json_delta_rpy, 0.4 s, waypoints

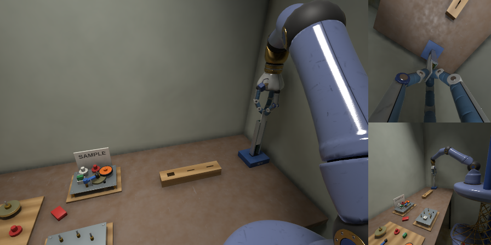R 624 -113 243, -5 -1 -100, 96 28 -5, 0, tips 0 -10 147, 6 4 146, -6 4 146. Base. Camera -51 249 586, 87 -7 -50, -7 -100 2

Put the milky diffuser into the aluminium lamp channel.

{"arm": {"position": {"x": -0.6, "y": 1.0, "z": -22.5}, "rotation": {"roll": 0.0, "pitch": -0.1, "yaw": 0.0}, "thumb": {"thumb_x": 0.0, "thumb_y": 12.1, "thumb_z": -6.6}, "index": {"index_x": -12.7, "index_y": -8.2, "index_z": -8.1}, "middle": {"middle_x": 12.7, "middle_y": -8.3, "middle_z": -8.9}}}
